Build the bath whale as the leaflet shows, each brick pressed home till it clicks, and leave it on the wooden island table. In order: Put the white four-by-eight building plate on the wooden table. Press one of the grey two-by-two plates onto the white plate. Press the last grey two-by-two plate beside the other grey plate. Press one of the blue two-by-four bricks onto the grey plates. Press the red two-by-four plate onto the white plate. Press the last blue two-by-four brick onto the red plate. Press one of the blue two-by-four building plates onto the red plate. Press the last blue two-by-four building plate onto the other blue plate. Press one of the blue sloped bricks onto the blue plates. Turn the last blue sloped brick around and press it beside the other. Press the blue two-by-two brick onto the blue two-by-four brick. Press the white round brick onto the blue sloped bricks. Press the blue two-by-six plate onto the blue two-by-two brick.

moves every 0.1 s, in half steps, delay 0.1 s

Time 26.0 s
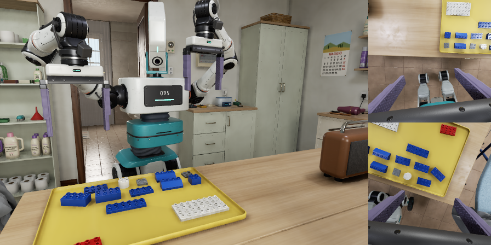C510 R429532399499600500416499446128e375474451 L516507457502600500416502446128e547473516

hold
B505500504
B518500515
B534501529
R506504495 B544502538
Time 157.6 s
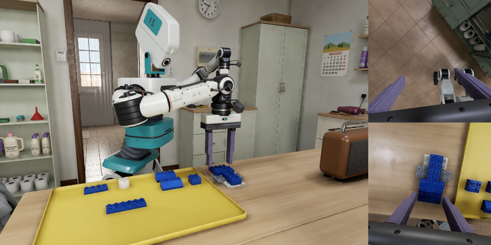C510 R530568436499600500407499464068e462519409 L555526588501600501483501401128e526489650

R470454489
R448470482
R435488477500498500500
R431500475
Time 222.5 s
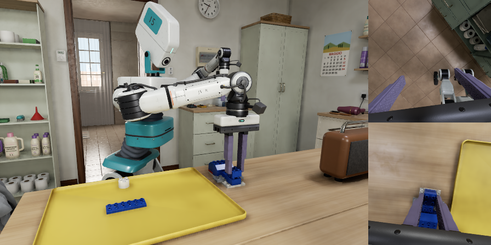C510 R538566413500600500406500465031e464515410 L555526588501600501483501401128e526488650

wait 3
R500502500
hold
R502504499
hold
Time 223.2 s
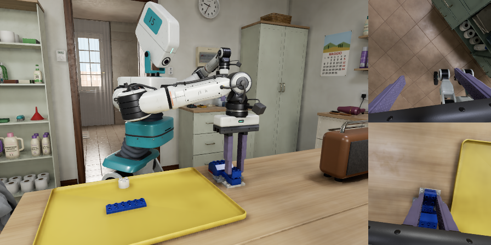C510 R538566414500600500406500465031e464515410 L555526588501600501483501401128e526488650

R500502500
hold
hold
R501502502
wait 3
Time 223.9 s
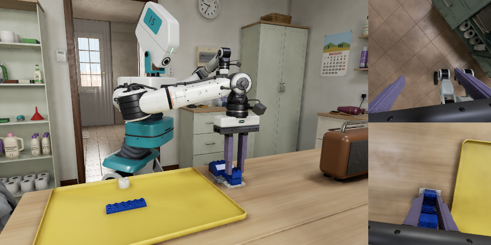C510 R538567414500600500406500465031e464515410 L555526588501600501483501401128e526488650

R500504500
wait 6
R500508500
R500510500
R500512500
R500514500
R500516500
R500516500
R500514500
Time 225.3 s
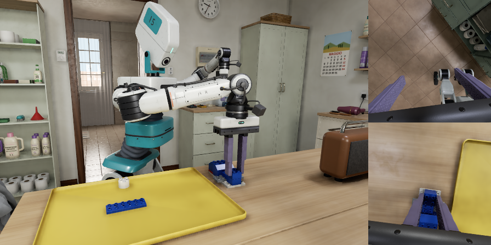C510 R538567414500600500406500465031e464516410 L555526588501600501483501401128e526488650

R502516499
R500518497
hold
R502520499
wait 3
R500522497
hold
hold
R502516499
R500512500
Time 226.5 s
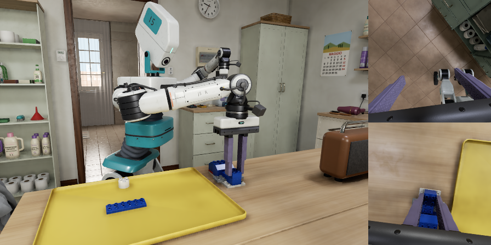C510 R538567414500600500406500465031e464516410 L555526588501600501483501401128e526488650

R500508500
R502504499
hold
R500502500
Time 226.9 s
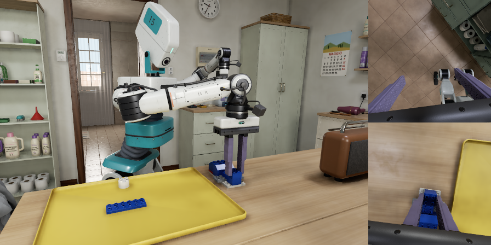C510 R538567414500600500406500465031e464516410 L555526588501600501483501401128e526488650

hold
hold
R499500498501500502515
R499498498501500502513
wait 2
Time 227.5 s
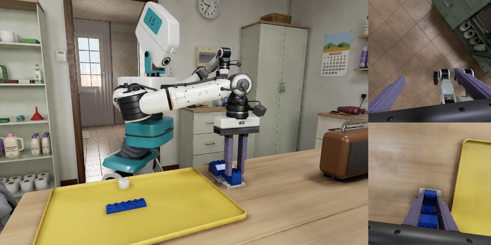C510 R538567413499600500406499465031e464516410 L555526588501600501483501401128e526488650

hold
hold
hold
R500488500
R500472500
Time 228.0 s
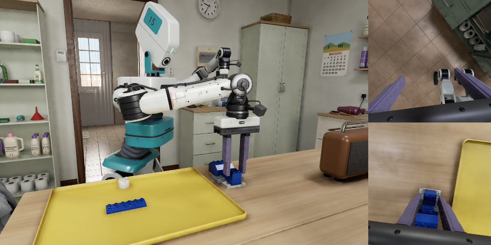C510 R538567413499600500406499465044e464516410 L555526588501600501483501401128e526488650

R497456500
R490448498500500500503
R466458497
R441474495
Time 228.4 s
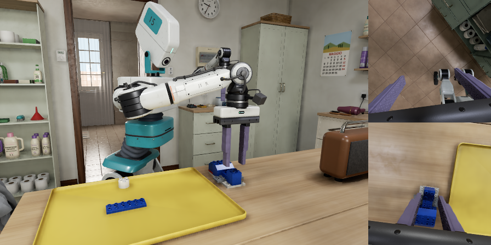C510 R537558413499600500406499465044e465513410 L555526588501600501483501401128e526488650

R427488494500500500500
R424496494500498500497
R422500495
R424500497
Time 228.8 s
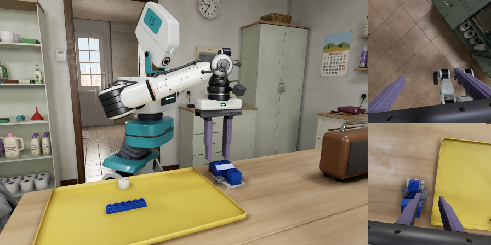C510 R522554412500600500406500465047e451513407 L555526588501600501483501401128e526488650

R424500497
R424502494501498502494
R424502494
R422500495
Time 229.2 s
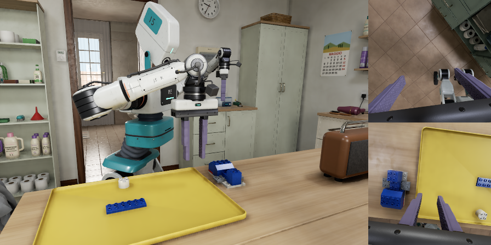C510 R505555411500600500407500464039e434514406 L555526588501600501483501401128e526488650

R422500495
R424500494
R424500494501498502500
R422500495501498502503e429506524
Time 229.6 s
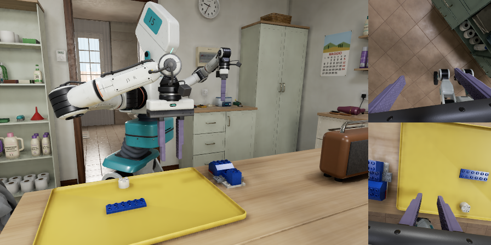C510 R490555410500600500407500463039e416513409 L555526588501600501483501401128e526488650

R422500495
R424498494
R424500494501498502495e430492541
R426504497501498502494e428480548
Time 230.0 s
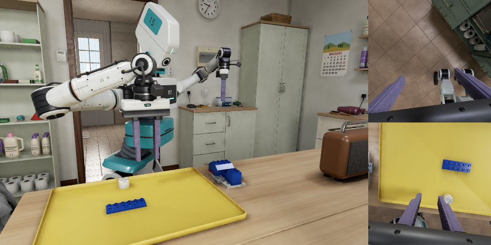C510 R471554409500600500407500463042e400514416 L555526588501600501483501401128e526489650

R436514497e434470552
R451528495498498501504e445464550
R470536496e465470536
R490540498500500500500
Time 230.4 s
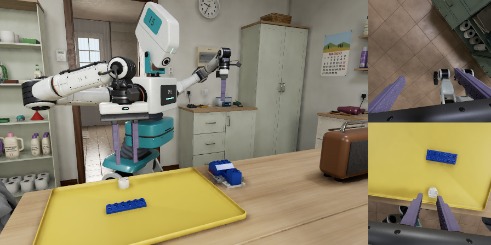C510 R458557408500600501408500462037e385509427 L555526588501600501483501401128e526488650

R499536498
R500526497
R499512498
hold
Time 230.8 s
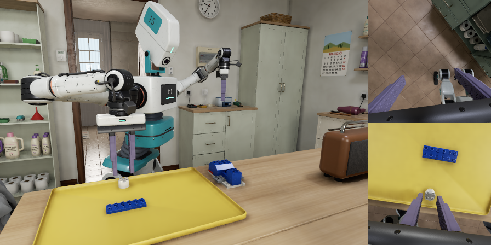C510 R455565407499600500408500461036e383506430 L555526588501600501483501401128e526488650

hold
hold
R500502500
R500508500
R500510500
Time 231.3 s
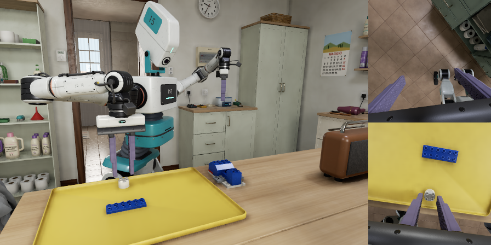C510 R455566407499600500408500461036e383506430 L555526588501600501483501401128e526488650

R500508500
R500508500
R502508499
R502508499
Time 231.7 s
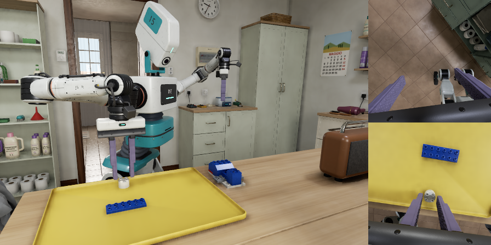C510 R455568407499600500408500461036e383506430 L555526588501600501483501401128e526488650

R502510499
R500508500
R500504500
R500502500
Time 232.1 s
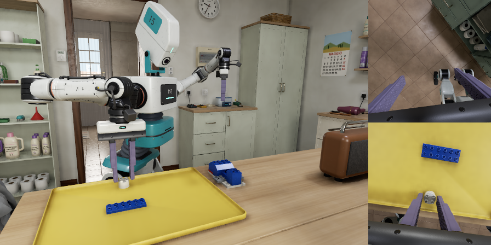C510 R455570407499600500408500461036e383506430 L555526588501600501483501401128e526488650

hold
hold
hold
R500500500500498500464
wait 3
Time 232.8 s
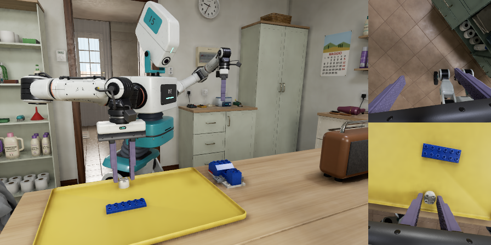C510 R455570407499600500408500460036e383506430 L555526588501600501483501401128e526488650

hold
hold
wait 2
R498488501
R498472501
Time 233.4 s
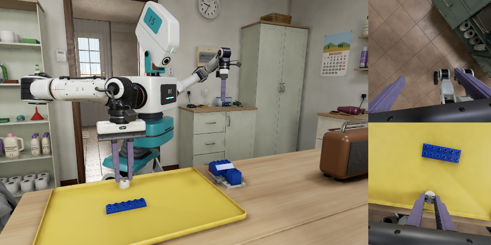C510 R455570407499600500408499460025e383506430 L555526588501600501483501401128e526488650

R500456500
R502446499
R504438502500502500500
R510434505e515480490
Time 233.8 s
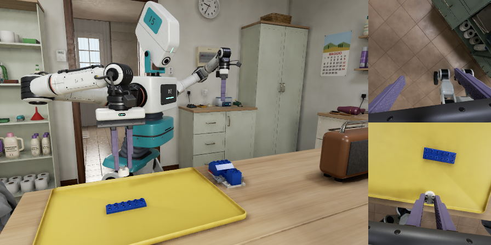C510 R455559407500600500408500461025e383506429 L555526588501600501483501401128e526488650

R529448509e530472480
R553470515
R562488518
R565498518500502500500
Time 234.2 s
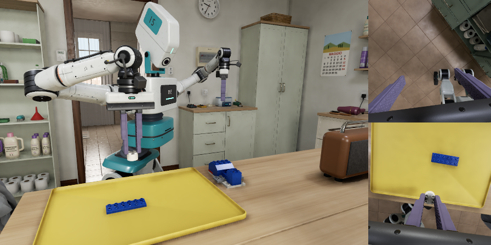C510 R464549410499600500408499461025e390502424 L555526588501600501483501401128e526488650

R565500521
R568498524
R569500522
R571502521502502499500
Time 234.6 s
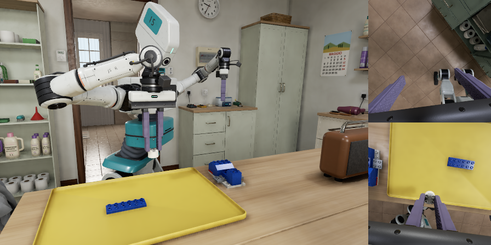C510 R478549415499600500408499462025e405507414 L555526588501600501483501401128e526488650

R569504522
R566504522e584534478
R566500522e579514485 Le498496501
R569498522499502498500e576500490
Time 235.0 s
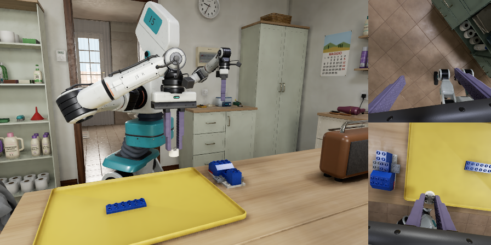C510 R494550420499600501407500463025e424516407 L555526588501600501483501401128e526488650

R570498524e576498493
R569502525e572494499
R570500524e568488502 Le499500498
R569500525500502500500e563482506 Le500500497
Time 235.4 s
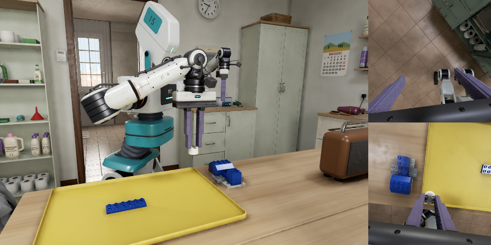C510 R509550425499600500407499464025e442516406 L555526588501600501483501401128e526488650

R566502522e557478509
R567504519e552474511
R564506519e544474512
R555508518
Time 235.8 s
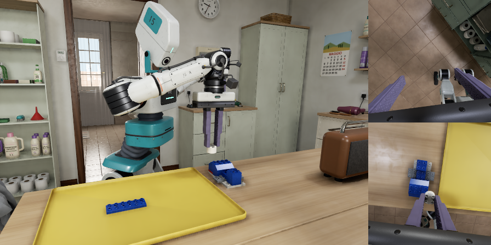C510 R524550430498600500406498465025e456510408 L555526588501600501483501401128e526488650

R537520513500500497500
R520532504
R508530501
R503522500
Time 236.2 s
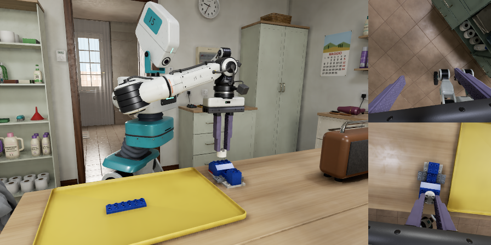C510 R531555432499600500406499465025e462510410 L555526588501600501483501401128e526488650

R500512500
hold
R499500498
hold
hold
